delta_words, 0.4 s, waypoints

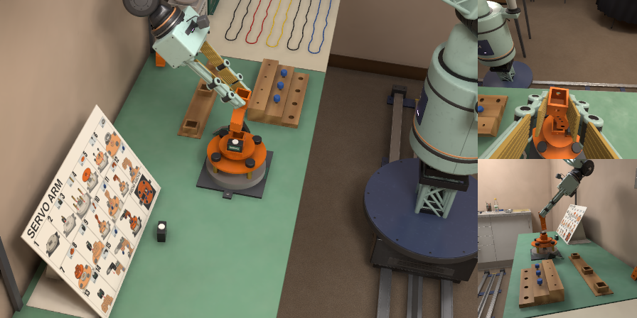R 35 1080 1316, 69 71 -16, -29 6 -96, 33. Base. Camera 1339, 3 71 71, 100 -4 0

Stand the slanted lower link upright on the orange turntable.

R left 2 down 17 away 16 tipnear 4 ccw 4 tipright 4 close 12 B500500500
